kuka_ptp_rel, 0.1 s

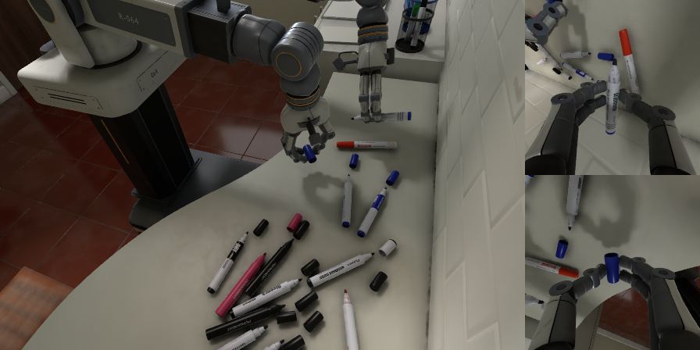R joints 7 84 58 8 -81 138, 536 -200 58, 6 13 -99, -83 -55 -12, 13, tips 0 -15 144, 12 15 146, -12 16 146. L joints -13 84 140 30 -65 -89, 648 -86 92, 22 -52 -82, 13 85 -51, 12, tips 0 15 145, 12 -14 146, -12 -14 146. Torso joints 593. Camera 657 -664 536, -31 58 -75, 93 36 -10

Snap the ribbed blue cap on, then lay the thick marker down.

R: PTP_REL {A1 -0.15, A2 -0.17, A3 -3.4, A4 2.74, A5 0.66, A6 -6.84}
R: GRIP(0.3)
L: PTP_REL {A1 -0.06, A2 0.04, A3 0.6, A4 -0.03, A5 -0.01, A6 0.08}
L: GRIP(0.2)
